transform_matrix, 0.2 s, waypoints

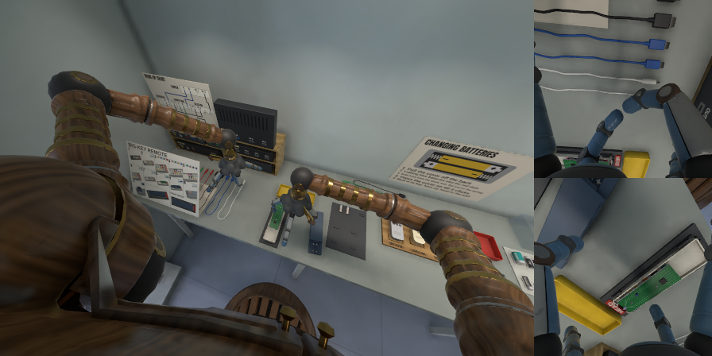R 507 47 70, 0 1 -100, -2 100 1, 155, tips 0 -90 179, 146 0 157, 0 85 179, -140 0 163. L 594 382 78, -1 0 -100, 64 77 -1, 7, tips 0 13 163, 146 0 158, 0 -13 163, -146 0 158. Base. Head 20 52. Camera 108 28 839, 58 21 -79, 34 -94 0
right matrix: -1.000 -0.017 0.004 0.507 -0.017 1.000 0.010 0.047 -0.004 0.010 -1.000 0.070; gripper: 0.155; thumb: 0.000 -0.090 0.179; index: 0.146 0.000 0.157; middle: 0.000 0.085 0.179; ring: -0.140 0.000 0.163
left matrix: -0.765 0.643 -0.008 0.594 0.643 0.765 -0.002 0.382 0.004 -0.007 -1.000 0.078; gripper: 0.007; thumb: 0.000 0.013 0.163; index: 0.146 0.000 0.158; middle: 0.000 -0.013 0.163; ring: -0.146 0.000 0.158
base: 0.000 0.000 0.000
head: 0.349 0.900

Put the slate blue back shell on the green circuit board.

right matrix: -0.999 -0.052 -0.003 0.505 -0.052 0.999 -0.002 0.015 0.003 -0.002 -1.000 0.069; gripper: 0.140; thumb: 0.000 -0.083 0.179; middle: 0.000 0.074 0.179; ring: -0.146 0.000 0.157
left matrix: -0.765 0.643 -0.008 0.594 0.643 0.765 -0.001 0.382 0.005 -0.006 -1.000 0.078; middle: 0.000 -0.014 0.163; ring: -0.145 0.000 0.158
head: 0.347 0.900
